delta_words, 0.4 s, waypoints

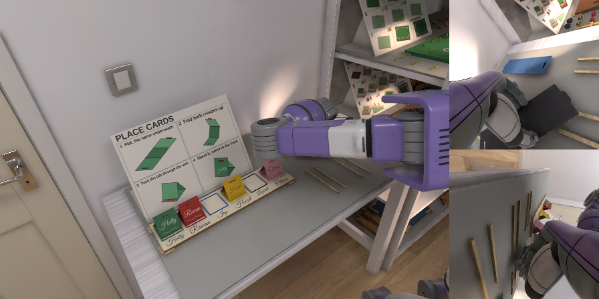R 480 661 903, -52 50 69, -79 4 -62, 0, tips 22 44 80, 18 46 124, 6 44 74, -10 40 66. L 303 674 938, 0 100 0, -16 0 -99, 50, tips 15 -16 125, 21 -80 126, 4 -82 125, -12 -77 121. Base. Camera 1531, -5 58 81, 100 9 0

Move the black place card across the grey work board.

R right 0t500500500i500501501m500500501r500500500 L right 24 down 3 near 71 ccw 26 close 15t500497500i500501500m500502500r500500500 B500500500
